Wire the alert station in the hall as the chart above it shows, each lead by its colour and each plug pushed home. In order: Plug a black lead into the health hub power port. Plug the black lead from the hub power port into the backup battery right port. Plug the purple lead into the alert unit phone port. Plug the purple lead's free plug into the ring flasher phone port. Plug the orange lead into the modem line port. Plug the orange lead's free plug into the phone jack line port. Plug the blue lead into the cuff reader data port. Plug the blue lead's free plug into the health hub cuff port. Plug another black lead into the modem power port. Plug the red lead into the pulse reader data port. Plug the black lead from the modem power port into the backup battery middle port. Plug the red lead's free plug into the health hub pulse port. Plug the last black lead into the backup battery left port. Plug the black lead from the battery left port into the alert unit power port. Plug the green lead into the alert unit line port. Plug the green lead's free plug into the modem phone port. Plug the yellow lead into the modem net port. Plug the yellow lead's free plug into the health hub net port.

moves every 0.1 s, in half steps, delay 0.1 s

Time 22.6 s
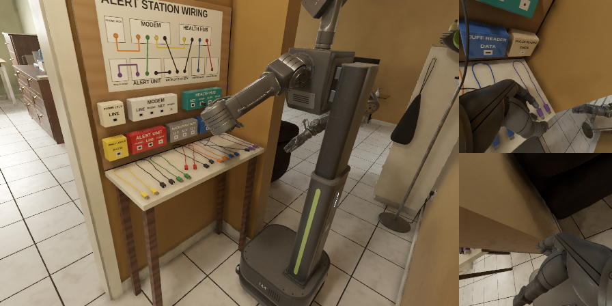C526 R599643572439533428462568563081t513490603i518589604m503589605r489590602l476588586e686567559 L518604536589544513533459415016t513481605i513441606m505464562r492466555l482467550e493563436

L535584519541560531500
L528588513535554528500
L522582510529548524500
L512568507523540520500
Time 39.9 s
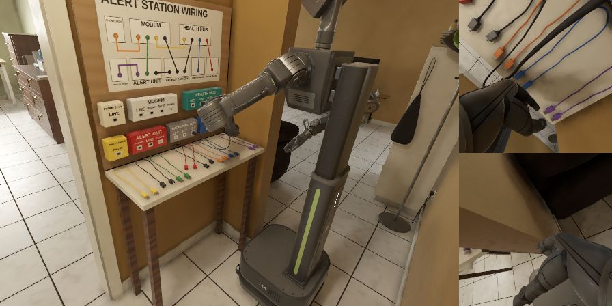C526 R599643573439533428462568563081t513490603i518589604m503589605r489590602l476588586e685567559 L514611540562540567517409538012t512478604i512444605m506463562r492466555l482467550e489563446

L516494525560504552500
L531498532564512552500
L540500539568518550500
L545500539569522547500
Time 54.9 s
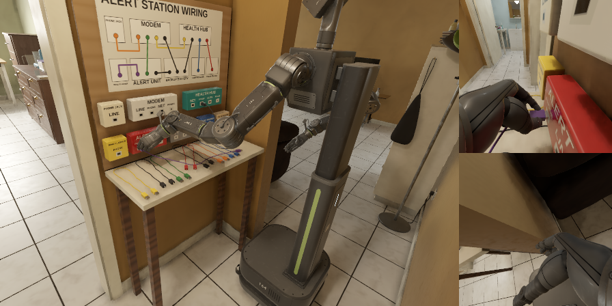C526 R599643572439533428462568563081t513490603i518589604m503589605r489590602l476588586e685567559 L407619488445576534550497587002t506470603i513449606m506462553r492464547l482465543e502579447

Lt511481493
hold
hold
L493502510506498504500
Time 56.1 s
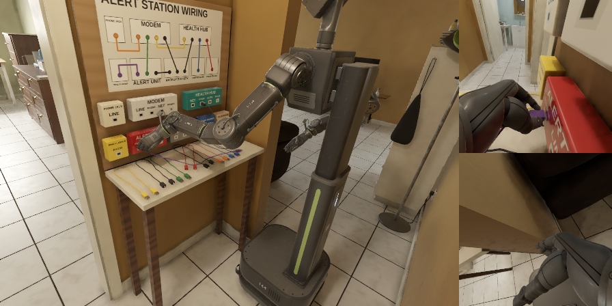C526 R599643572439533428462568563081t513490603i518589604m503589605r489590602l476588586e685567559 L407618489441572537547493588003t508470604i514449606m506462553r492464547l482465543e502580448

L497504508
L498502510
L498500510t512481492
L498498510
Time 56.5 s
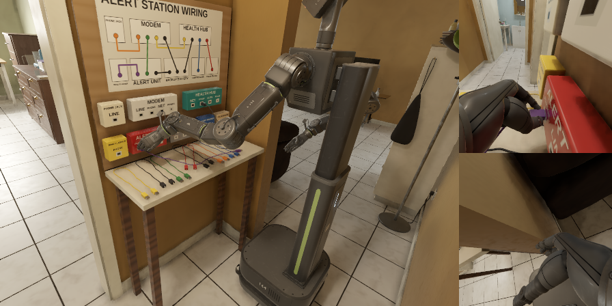C526 R599643572439533428462568563081t513490603i518589604m503589605r489590602l476588586e685567559 L407619489441572537547493588002t509470603i514448606m506462553r492464547l482465543e503580448

L498496510
L497496508
L494498507
L494498505
hold
Lt512481493
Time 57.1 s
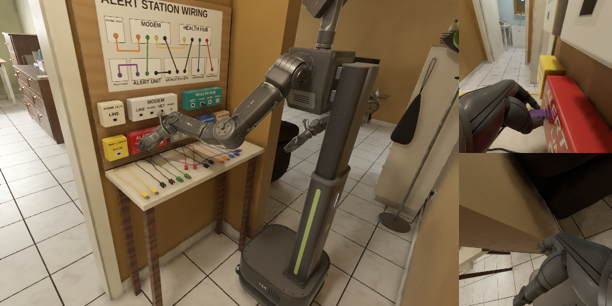C526 R599643572439533428462568563081t513490603i518589604m503589605r489590602l476588586e685567559 L407619489441572537547493588003t509470603i514448606m506462553r492464547l482465543e502580448

L496498506
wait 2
L499498503t509486495i502518493
L503498501t503495499i500506499
L503498501t499500500i501500500
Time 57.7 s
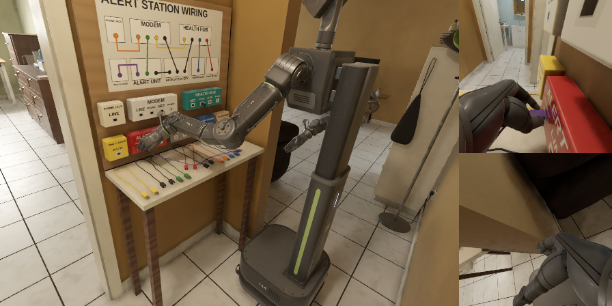C526 R599643572439533428462568563081t513490603i518589604m503589605r489590602l476588586e685567559 L407619489441572537547493588003t510471604i513448606m506462553r492464547l482465543e503580448

L504498498t500501500i501499500
L504498498t500502500i500499500
L507494497t501503500i500499500
L510488493t501506500i500496499m500500501r500501501l500501501
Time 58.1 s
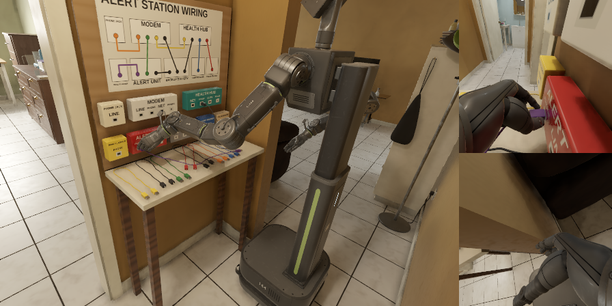C526 R599643572439533428462568563081t513490603i518589604m503589605r489590602l476588586e685567559 L407619489441572537547493588007t510472604i513445606m506462553r492464547l482465543e503580447

L517482490t502508500i500494498m500501504l500500502
L522476485m500502506r500500504l500501503
L526472481i499498500m500501506r500501503l501502505
L532464478t501502500m499500505r500501506
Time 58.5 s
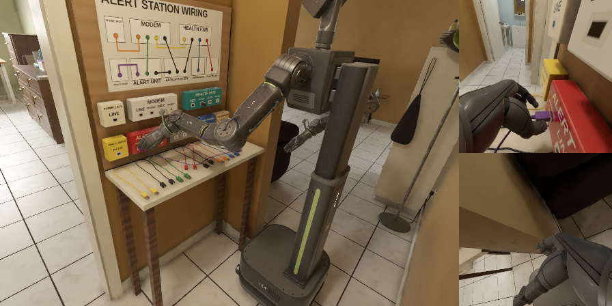C526 R599643572439533428462568563081t513490603i518589604m503590605r489590602l476588586e685567559 L410615487441572537547493588016t511480604i513439605m506464558r492465549l481465545e504580444

L538460473l500500502e513484448
L552460465504506498500i500501500r500501504l500500501e522474425
L564462463506516495500m500500501r500500502l500500501e532462408
L579474494509540487500e531452406
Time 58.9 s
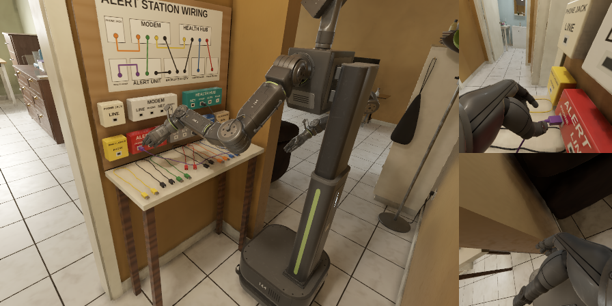C526 R599643572439533428462568563081t513490603i518589604m503589605r489590602l476588586e685567559 L418609482442571539549492587017t512481604i513439605m505463561r492466555l482467549e507577434

L589484535513560476500e521442417
L601490561512574468500l500500501e506432429
L608488566509578463500e493420439
L616486563507580463500e487416449
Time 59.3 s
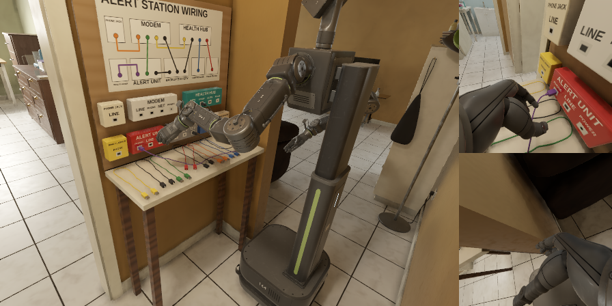C526 R599643572439533428462568563081t513490603i518589604m503589605r489590602l476588586e685567559 L435606489471574560574478563017t512481604i513440605m505464562r492466555l482467550e512568419

L622482562506582466500
L627480560509584472500
L633480557511586477500
L637480553517586483500
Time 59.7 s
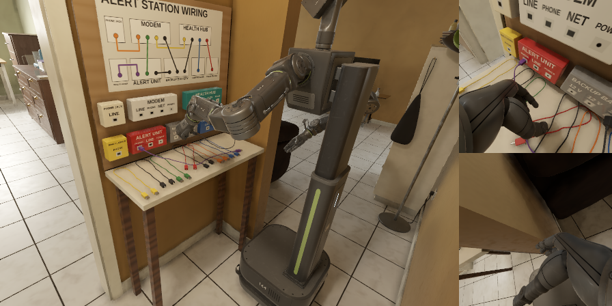C526 R599643572439533428462568563081t513490603i518589604m503589605r489590602l476588586e686567559 L459603500518573566590460520017t512481604i513440605m505464562r492466555l482467550e510554411

L640482549519584489500
L644482543524582495500
L646484538527578501500e504488494
L648492532531572505500e508498494
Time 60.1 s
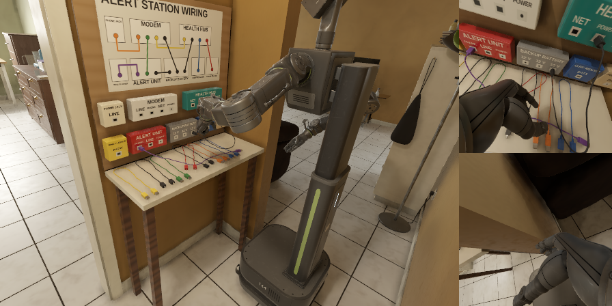C526 R599643572439533428462568563081t513490603i518589604m503589605r489590602l476588586e686567559 L486600509554564555584457469017t512481604i513440605m505464562r492466555l482467550e509548409

L650502527531566510500
L648522514529558511500
L643546504523550511500
L624576506522540518500
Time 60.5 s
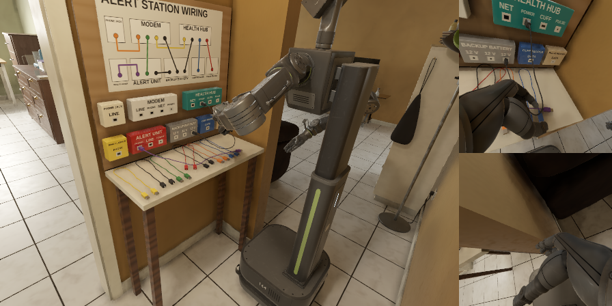C526 R599643572439533428462568563081t513490603i518589604m503589605r489590602l476588586e685567559 L513601513569560541566470431017t512481604i513440605m505464562r492466555l482467550e512549408

L601598517520530528500
L568608541518524538500
L535606565516520543500
L494584580510512535500
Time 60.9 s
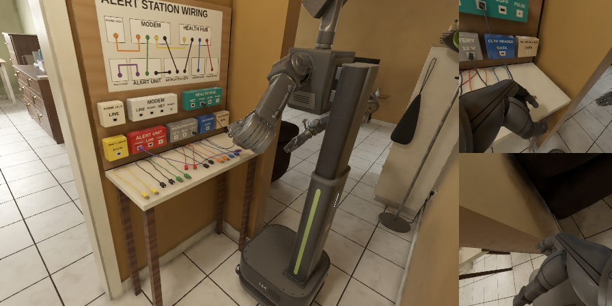C526 R599643572439533428462568563081t513490603i518589604m503589605r489590602l476588586e686567559 L529619517564568535556490417017t512481604i513440605m505464562r492466555l482467550e521564410

L461558582504506522500
L445530572501500511500
L448514558500498504500e491540555
L465506534e496524535
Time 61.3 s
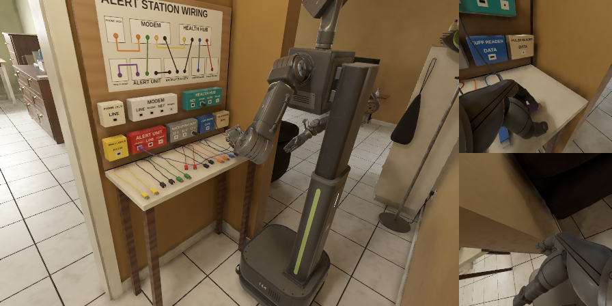C526 R599643572439533428462568563081t513490603i518589604m503589605r489590602l476588586e686567559 L523629531556575535553500415017t512481604i513440605m505464562r492466555l482467550e523580423

Le501512515
hold
hold
hold
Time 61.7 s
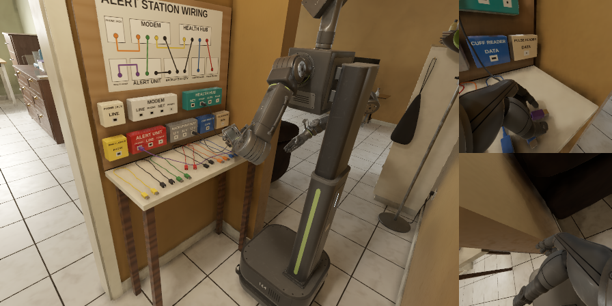C526 R599643572439533428462568563081t513490603i518589604m503589605r489590602l476588586e685567559 L520630534556575535554500416017t512481604i513440605m505464562r492466555l482467550e523583427

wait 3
L500500500
hold
hold
L491520519501498497500
L485538538502498495500
L485542534503500496500
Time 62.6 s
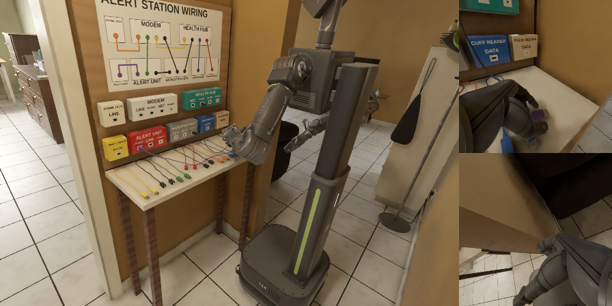C526 R599643572439533428462568563081t513490603i518589604m503590605r489590602l476588586e686567559 L519631535556575536554500416017t512481604i513440605m505464562r492466555l482467550e523584428

L490534516
L494524501
L498516496t500498500i500503500
L501510497t500496500i500505500
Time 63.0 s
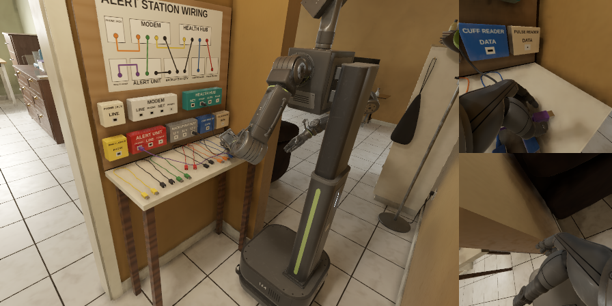C526 R599643573439533428462568563081t513490603i518589604m503589605r489590602l476588586e686567559 L517637539557574536554500416017t512481604i513440605m505464562r492466555l482467550e522587434

L503506501i500505500
Lt500496500i500505500
L503502501t500497500i500505500
Lt500497500i500505500
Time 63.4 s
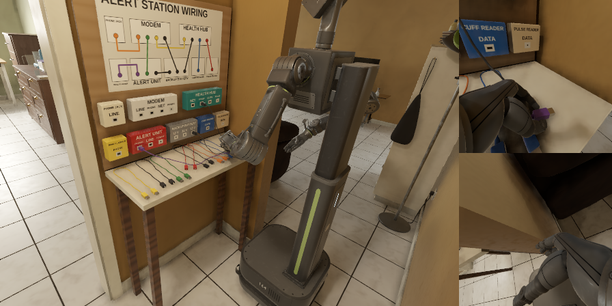C526 R599643572439533428462568563081t513490603i518589604m503589605r489590602l476588586e686567559 L517639539557574537554500416011t512477604i513445605m505464562r492466555l482467550e522587434

L504500498t500497500i500505500
L502496499t500497500i501506500
L502494499i501505499
L500484500t501489497i502513496m500500499r500500498l501500498
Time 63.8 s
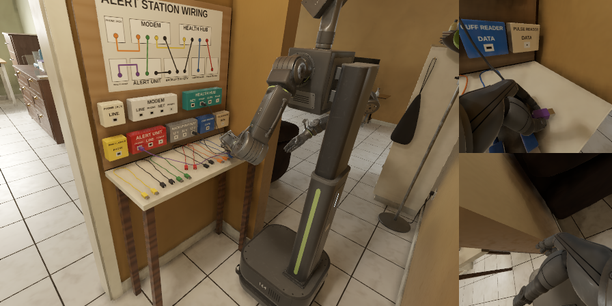C526 R599643572439533428462568563081t513490603i518589604m503589605r489590602l476588586e686567559 L518639540557574537554500416006t512475604i513449606m505463562r492466555l482467550e522587434

L500474500t502480494i503519492m500500497
L499464498t503478493i504521491r500500497
L499460498i504520491m500500497l500500498
L499468498m500500497r500500498
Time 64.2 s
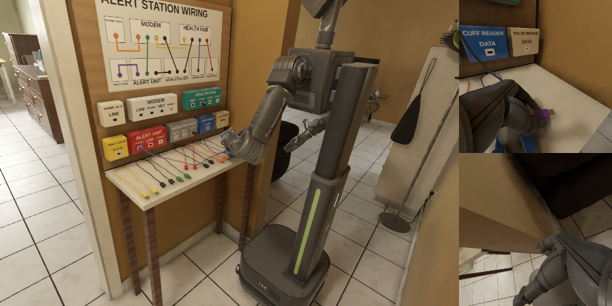C526 R599643572439533428462568563081t513490603i518589604m503589605r489590602l476588586e685567559 L518635540557574536554500416004t512474605i513451606m505463560r492466553l482467548e522586433

Lt502479492i504521491r500500498l500500498
Lm500500497r500500498l501500498
hold
Lm500500498r500500498l500500498
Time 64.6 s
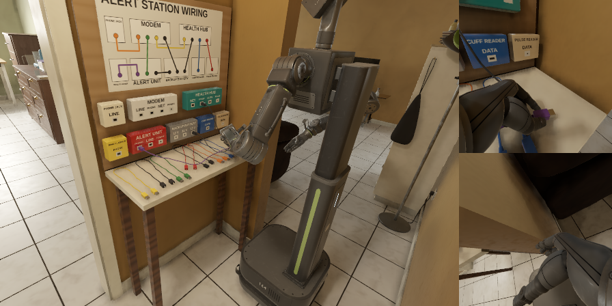C526 R599643572439533428462568563081t513490603i518589604m503589605r489590602l476588586e685567559 L517631539557574537554500416004t512474605i513451606m505463557r492466551l482467546e521586432

L502498495501498497500m500500498r500500498
L505484469500490491500
L505468440499482485500
L483446422499470485500m500499499r499499499l500499499
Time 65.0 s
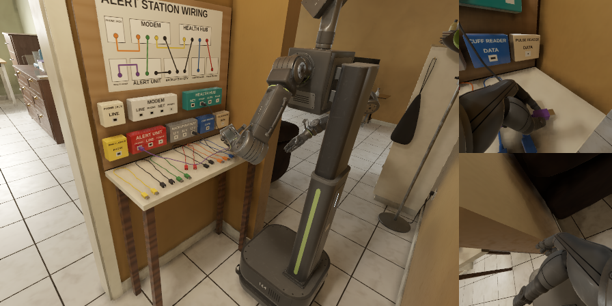C526 R599643573439533428462568563081t513490603i518589604m503589605r489590602l476588586e685567559 L518630538557573538556499417004t512474604i513451606m505463554r492466549l482467544e522585430

L452430416498464486500
L419424421498460490500
L396424429497458493500
L387424438496458497500r500499499l500499499e505444454
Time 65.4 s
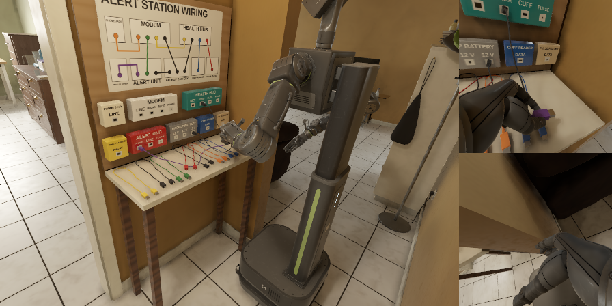C526 R599643572439533428462568563081t513490603i518589604m503589605r489590602l476588586e685567559 L511619524554568549571493430005t512473604i513451606m505462553r491465548l482466543e524573416

L387418443497460499500e509454463
L393408451501462502500
L399398459507464506500
L398398462510462511500
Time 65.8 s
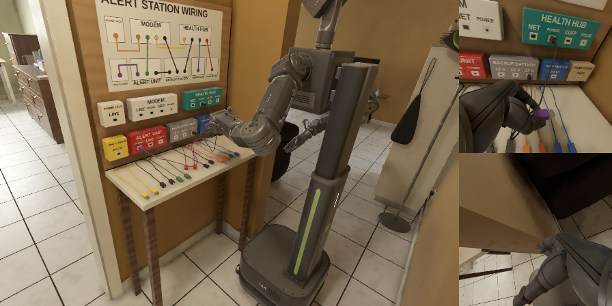C526 R599643572439533428462568563081t513490603i518589604m503589605r489590602l476588586e685567559 L490604513541568560586491450005t512473604i513451606m505462553r491465547l482465543e525564408

L392406458509460515500
L385420448506458517500
L380434437504456518500
L380450424503456516500
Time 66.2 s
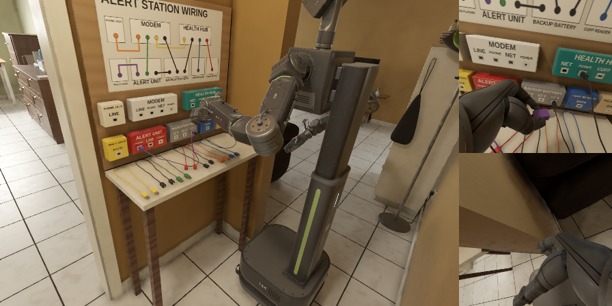C526 R599643572439533428462568563081t513490603i518589604m503589605r489590602l476588586e685567559 L470586505520568571596501472005t512473604i513451606m505462553r491465547l482465542e528563407

L381464412501454513500
L387480401498454510500e507514506
L392494392497452508500e505514506
L399508384495450504500e506516508
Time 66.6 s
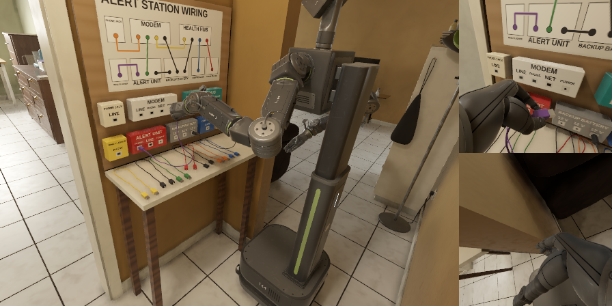C526 R599643572439533428462568563081t513490603i518589604m503589605r489590602l476588586e685567559 L448579490495568573600509499005t512473604i513451606m505462553r491465547l482465542e529566408

L405522383496450500500
L413546399500448496500
L419572421503448492500
L419596463508446489500
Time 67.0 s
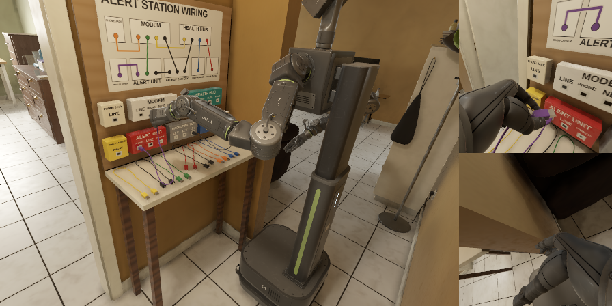C526 R599643572439533428462568563081t513490603i518589604m503589605r489590602l476588586e685567559 L430583469474569567596509528005t512473604i513451606m505462553r491465547l482465542e529569410

L412608497508446489500
L408608512507448490500
L406600507500452491500
L417586488497458493500
